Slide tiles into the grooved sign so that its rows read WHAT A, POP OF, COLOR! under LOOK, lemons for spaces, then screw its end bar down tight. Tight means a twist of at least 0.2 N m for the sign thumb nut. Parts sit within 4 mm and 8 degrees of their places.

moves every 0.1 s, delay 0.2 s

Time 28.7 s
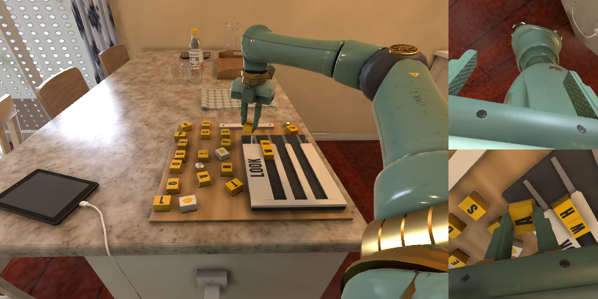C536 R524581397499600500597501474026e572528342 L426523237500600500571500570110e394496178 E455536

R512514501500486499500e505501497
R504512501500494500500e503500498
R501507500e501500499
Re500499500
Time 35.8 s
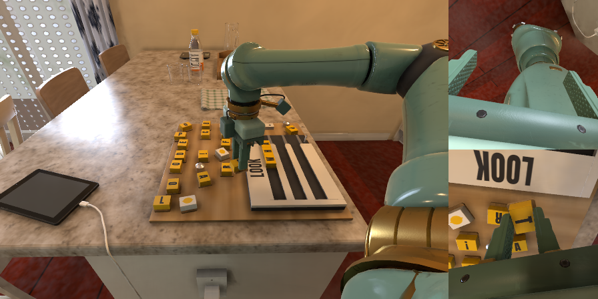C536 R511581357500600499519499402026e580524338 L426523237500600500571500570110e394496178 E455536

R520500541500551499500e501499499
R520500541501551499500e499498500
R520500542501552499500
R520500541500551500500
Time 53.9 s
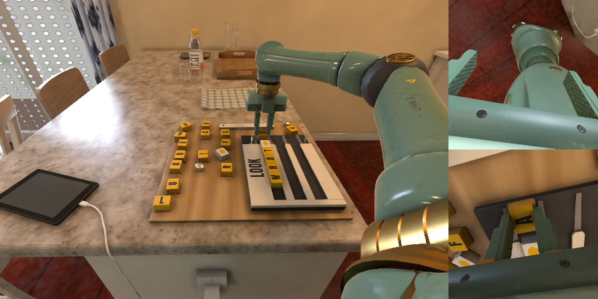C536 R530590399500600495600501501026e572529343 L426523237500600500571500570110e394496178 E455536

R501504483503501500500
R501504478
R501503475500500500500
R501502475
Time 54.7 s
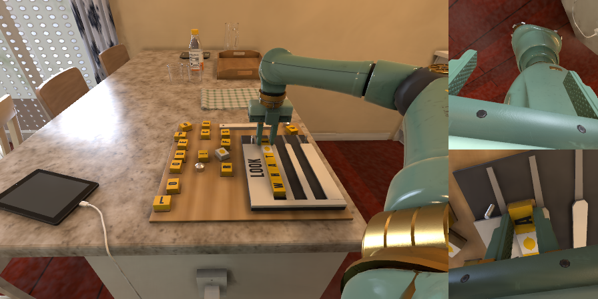C536 R530591386500600501600500501026e584533337 L426523237500600500571500570110e394496178 E455536

R500500498
hold
hold
R500501499500500500515
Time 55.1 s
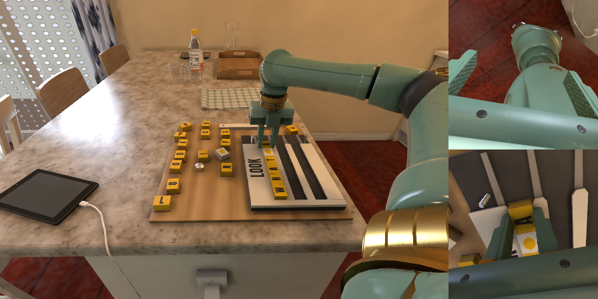C536 R530591383500600500600500501026e586534336 L426523237500600500571500570110e394496178 E455536

R500501499500500500507
R501499500
R501493500
R499487500
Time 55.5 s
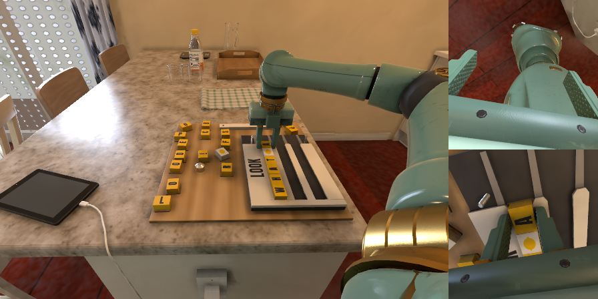C536 R530591383500600500600500501033e586534336 L426523237500600500571500570110e394496178 E455536

R494483499500504500500
R486481499500511500500
R468488497499525500500
R450496496499538500500
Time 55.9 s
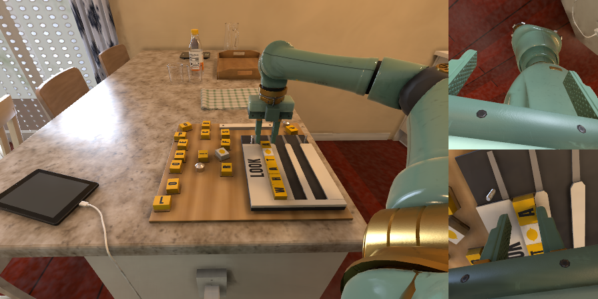C536 R528586383499600500600501496033e585532336 L426523237500600500571500570110e394496178 E455536

R440499496500546499500e452473515
R436499496500550500500e443475514
R434500496499551500500e439477509
R435501495499550500500e436480504
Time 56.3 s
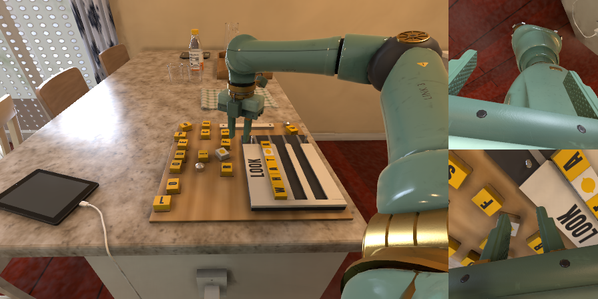C536 R507584382501600500581500441033e570522342 L426523237500600500571500570110e394496178 E455536

R437505495500548500500e439489500
R443509496501544501500e445501500
R460509498501530501500e464506499
R479506499500516501500e481507500
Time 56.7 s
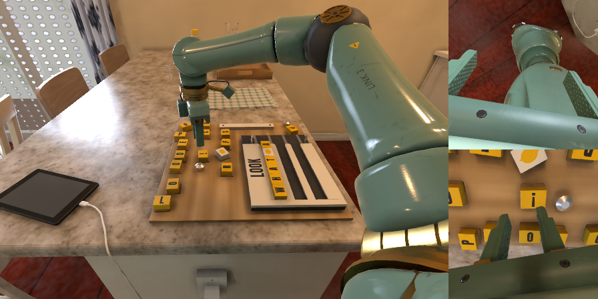C536 R479585380501600500520500402033e543514344 L426523237500600500571500570110e394496178 E455536

R491503499500507501500e493506501
hold
hold
hold
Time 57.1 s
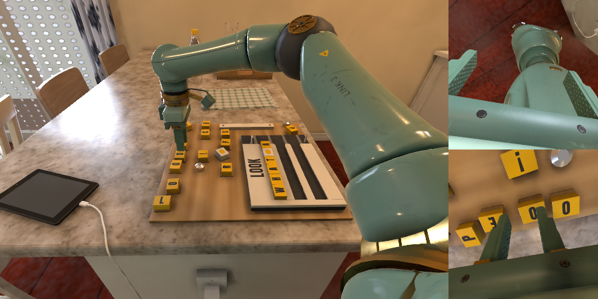C536 R470588380500600500497500400033e531517344 L426523237500600500571500570110e394496178 E455536

hold
R501499500 B503498500
B507496500
B511493500
B515491500
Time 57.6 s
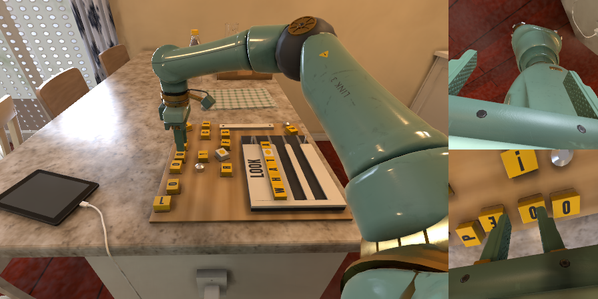C536 R470588380500600500498500400033e531517345 L426523237500600500571500570110e394496178 E455536

B519489500
B521488500
B521487501
B521487501
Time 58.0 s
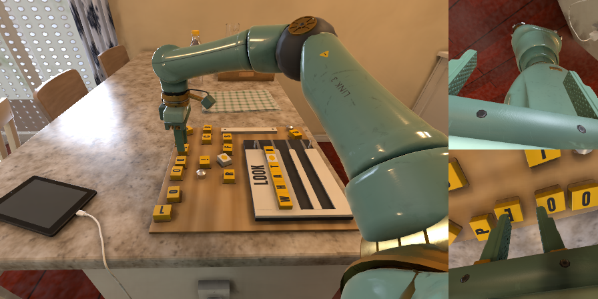C536 R470588380500600500498500400033e531517346 L426523237500600500571500570110e393496179 E455536

B520489500
B517490500
B513492500
B509495500
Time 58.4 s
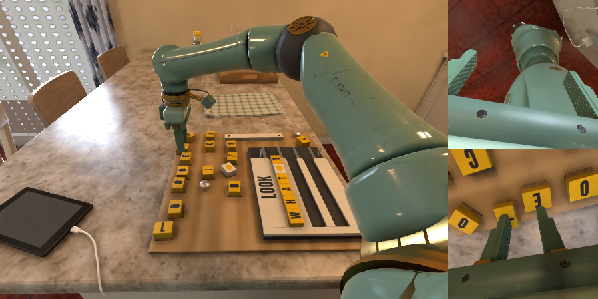C536 R470588380500600500498500400033e531517345 L426523237500600500571500570110e394496178 E455536

B505497500
hold
hold
hold
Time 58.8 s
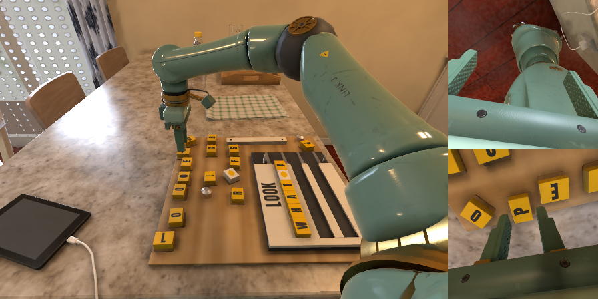C536 R470588380500600500498500400033e532517344 L426523237500600500571500570110e394496178 E455536

R501501500
R501503501
R502505501
R501505501
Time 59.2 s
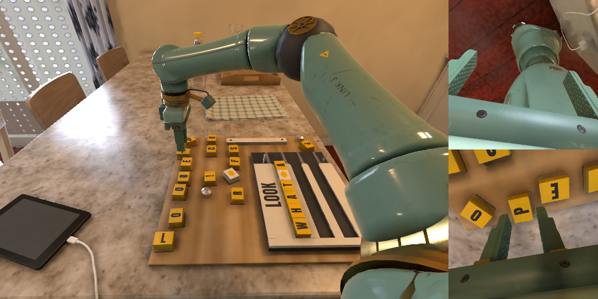C536 R470589380500600500498500400033e532517344 L426523237500600500571500570110e394496178 E455536

R501505500
R501505500
R501505500
R501505500
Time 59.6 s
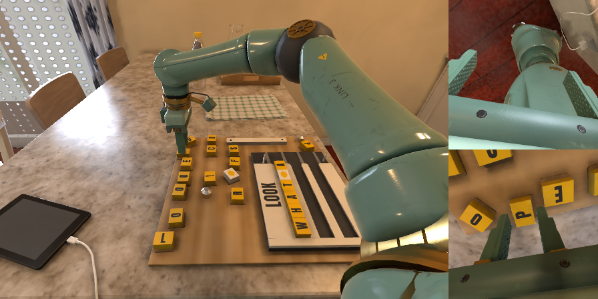C536 R471591380500600500498500400033e532518345 L426523237500600500571500570110e394496178 E455536

R501505500
R500505500
R500503500
hold
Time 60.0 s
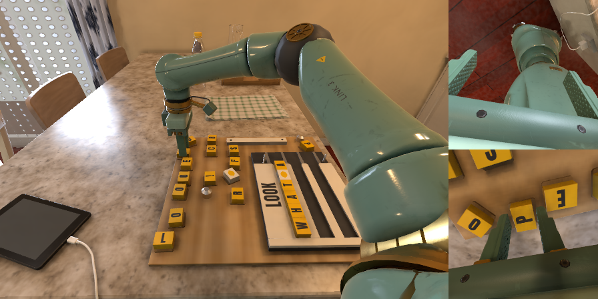C536 R471594381500600500498500400033e531520345 L426523237500600500571500570110e394496178 E455536

hold
R501499499500500500467
hold
R500499500
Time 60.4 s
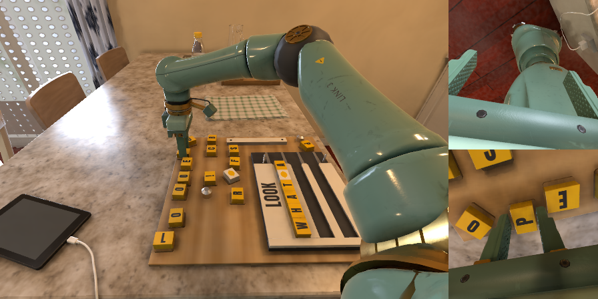C536 R471594381500600500498500400033e531520345 L426523237500600500571500570110e394496178 E455536

hold
hold
R501496499
R502490499500499500500
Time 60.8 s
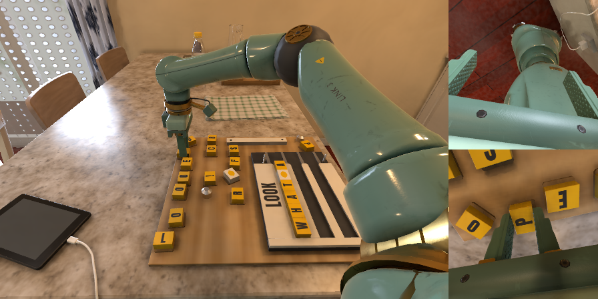C536 R471594381500600500498500400026e531520345 L426523237500600500571500570110e394496178 E455536

R511479499500494500500
R523469498500487500500
R540472497500477500500
R555482496500467500500
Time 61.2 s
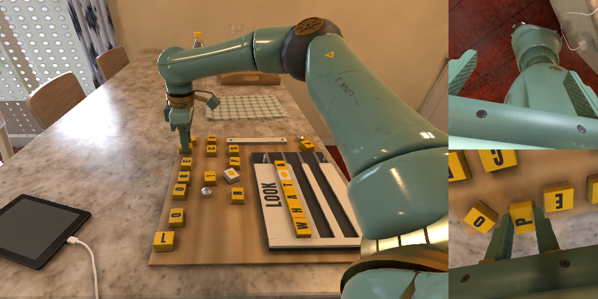C536 R476586380500600500507500400026e538516345 L426523237500600500571500570110e394496178 E455536

R564492496500462500500
R567497496500461500500
R567500495500460499500e563527488
R567500495500459499500e558533484
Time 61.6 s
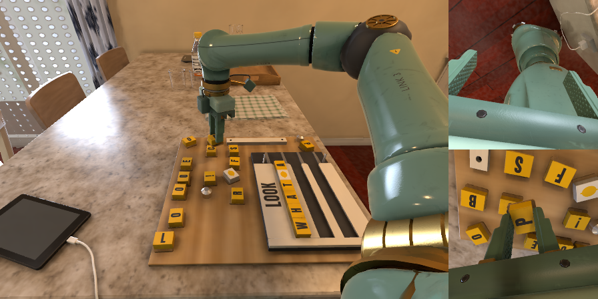C536 R498581379499600501551501414026e558517344 L426523237500600500571500570110e394496178 E455536

R567501495500460499500
R567503495500460499500
R562509496500463499500
R553515497501468499500
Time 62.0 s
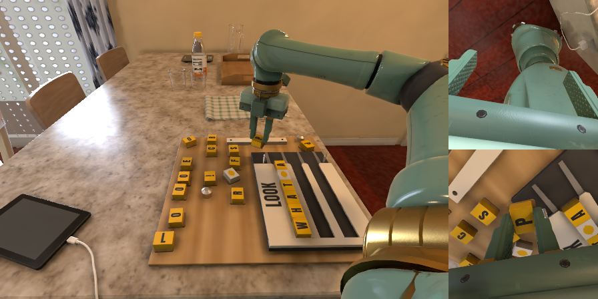C536 R527581376499600500591501459026e585530336 L426523237500600500571500570110e394496178 E455536

R536514497501478498500
R521510498500488498500
R509504499500495499500
hold
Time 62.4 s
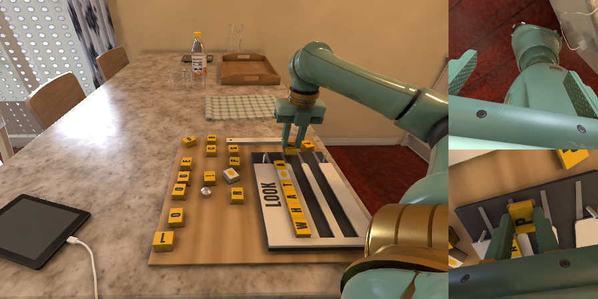C536 R546586375500600501600500498026e598546327 L426523237500600500571500570110e394496178 E455536

hold
R500501501498500500500
R500504502496500500500
R500507503495500500500
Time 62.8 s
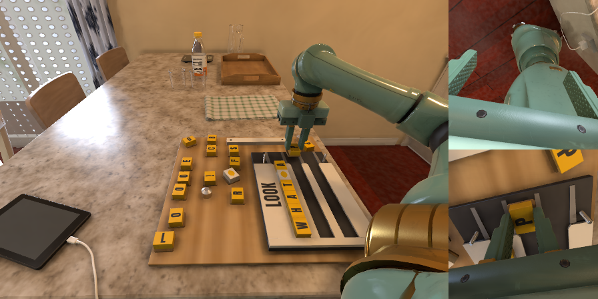C536 R548587375500600499600500501026e598547326 L426523237500600500571500570110e394496178 E455536

R499509504496500500500
R499507502497500500500
R500504500
R501503497502500500500
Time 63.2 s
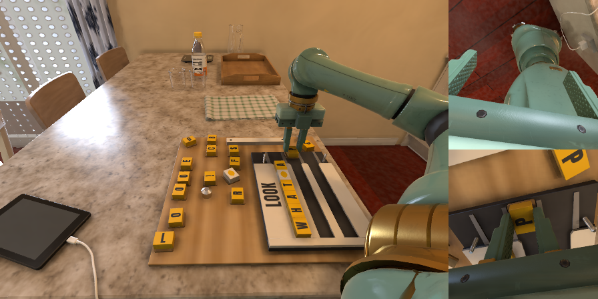C536 R548590377500600493600500501026e597544328 L426523237500600500571500570110e394496178 E455536

R501503494504500500500
R501503489504500501500
R501503484503500501500
R501503480502500500500
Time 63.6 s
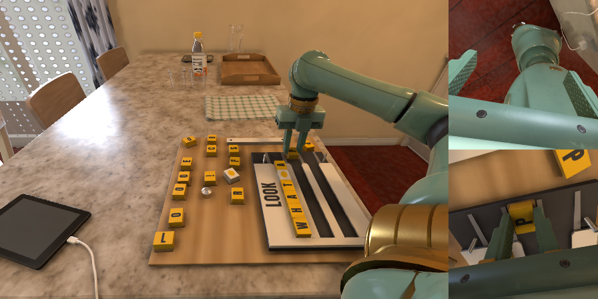C536 R548591374500600498600500501026e599548325 L426523237500600500571500570110e394496178 E455536

R501503477
R501502477e509505489
R501501479e507503491
R501501485e504504494
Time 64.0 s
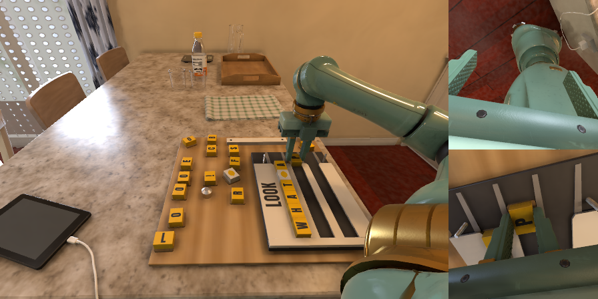C536 R548591366500600501600500501026e603552321 L426523237500600500571500570110e394496178 E455536

R501501491
hold
R501501498
hold
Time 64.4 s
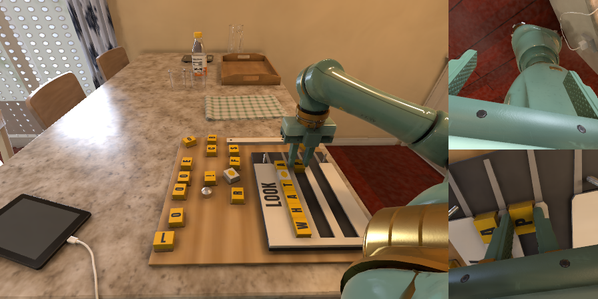C536 R548591362500600501600500501026e604553319 L426523237500600500571500570110e394496178 E455536

hold
R500500500500500500500
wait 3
R501500500500500500514
R501500500500500500508
hold
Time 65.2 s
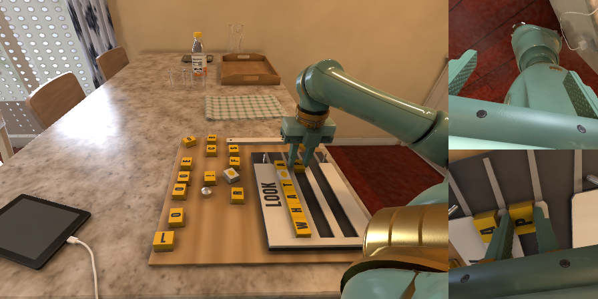C536 R548591362500600500600500501026e604553319 L426523237500600500571500570110e394496178 E455536

hold
R500499499
R500495499
R499490500
R492485503499503500500
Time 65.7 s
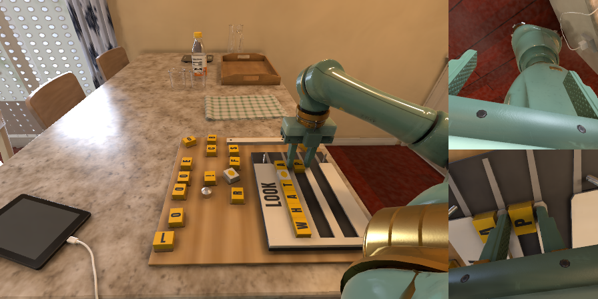C536 R548591361500600500600500501034e604553319 L426523237500600500571500570110e394496178 E455536

R484482507499507500500
R471487513500511500500
R457494518500516500500
R448498522500519500500
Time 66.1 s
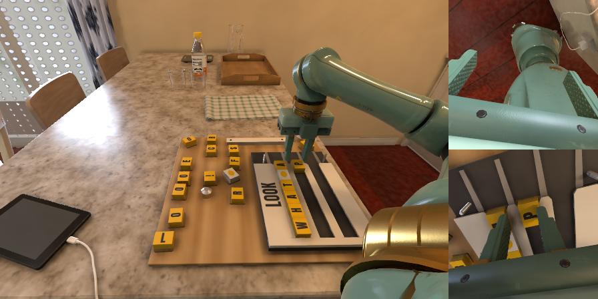C536 R543584364500600500600500494034e599546326 L426523237500600500571500570110e394496178 E455536

R445499524500521500500
R444499525500521501500e449468528
R442499526501522501500
R442500526501522501500
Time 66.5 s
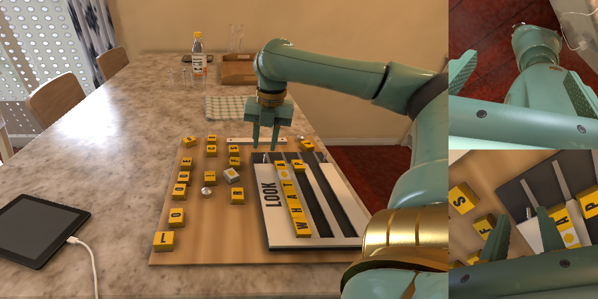C536 R520584374501600499594499465034e579529339 L426523237500600500571500570110e394496178 E455536

R442499526501522501500
R443500525501521501500e434492511
R443501525501521501500e432500506
R450505522501519501500
